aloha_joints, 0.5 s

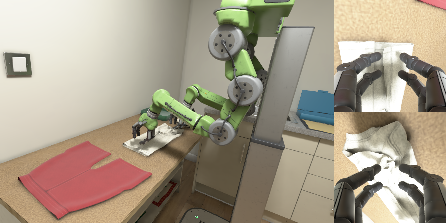R joints -22 -44 44 108 139 105 16, 378 -113 72, 37 1 -93, -82 47 -33, 30, tips 18 -23 147, 18 23 147, -18 23 147, -18 -23 146. L joints -5 -31 34 106 146 103 -27, 439 176 67, 41 0 -91, 91 1 41, 31, tips 18 23 147, 18 -23 147, -18 -23 147, -18 23 147. Torso joints 753. Base. Camera -44 867 466, 43 -86 -28, -88 -47 10
[-0.083, -0.546, 0.601, 1.855, 2.546, 1.803, -0.479, 0.24, 0.018, 0.023, 0.147, 0.018, -0.023, 0.147, -0.018, -0.023, 0.147, -0.018, 0.023, 0.147, -0.387, -0.772, 0.762, 1.879, 2.433, 1.825, 0.283, 0.24, 0.018, -0.023, 0.147, 0.018, 0.023, 0.147, -0.018, 0.023, 0.147, -0.018, -0.023, 0.146, 0.753, 0.000, 0.000, 0.000]

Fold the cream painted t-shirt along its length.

[-0.001, -0.550, 0.720, 1.831, 2.405, 2.117, -0.481, 0.25, 0.018, 0.024, 0.147, 0.018, -0.024, 0.147, -0.018, -0.024, 0.147, -0.018, 0.024, 0.146, -0.381, -0.761, 0.945, 1.784, 2.331, 2.074, -0.134, 0.24, 0.018, -0.023, 0.147, 0.018, 0.023, 0.147, -0.018, 0.023, 0.146, -0.018, -0.022, 0.146, 0.753, 0.000, 0.000, 0.000]
